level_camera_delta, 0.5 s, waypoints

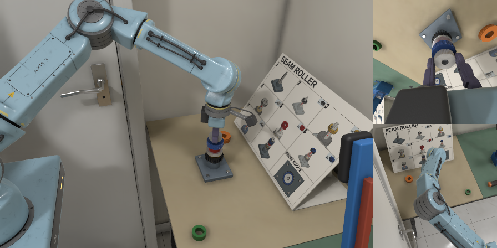R 82 531 651, -2 100 -1, 15 1 99, 36. Base. Camera 668, 0 60 80, 100 0 0

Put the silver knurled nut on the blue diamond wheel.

R491500505500569500490 B500500500
